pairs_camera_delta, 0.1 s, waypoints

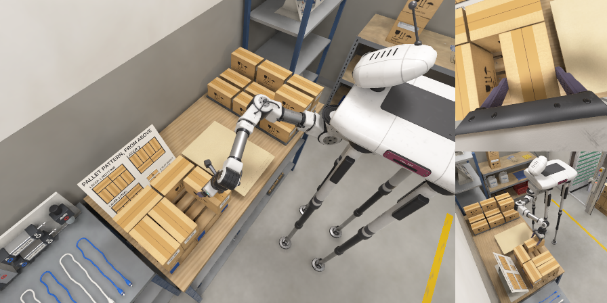R -85 147 1092, -40 23 89, 62 -65 44, 95. Base. Camera 2081, 0 -56 -83

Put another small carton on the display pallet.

position x=-29 y=+29 z=-21 rotation rx=-0.2 ry=+1.9 rz=+1.4 grip=-4 | base forward=+0 left=+0 turn_left=+0.0
